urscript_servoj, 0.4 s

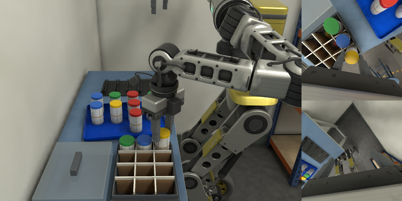R joints 110 73 -82 120 -70 110 -109, 331 -304 267, 0 0 -100, -34 -94 0, 110. L joints 109 113 -111 129 82 -93 -19, 239 440 95, 0 0 -100, -59 -81 0, 39. Torso joints 379. Base. Camera 191 1054 533, 11 -87 -48, -99 -13 1
servoj([1.9241, 1.2748, -1.4374, 2.1003, -1.2278, 1.9204, -1.8982]) # right
rq_move(0) # right
servoj([1.9068, 1.9752, -1.9294, 2.2458, 1.4367, -1.6167, -0.3401]) # left
rq_move(164) # left
set_torso([0.379])
set_base([0.000, 0.000, 0.0000])

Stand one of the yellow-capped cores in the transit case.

servoj([1.9189, 1.2783, -1.4408, 2.1054, -1.2332, 1.9137, -1.8991]) # right
servoj([1.9187, 1.9790, -2.0256, 2.2334, 1.3786, -1.5498, -0.3437]) # left
rq_move(175) # left
set_torso([0.382])
set_base([0.000, 0.000, 0.0003])
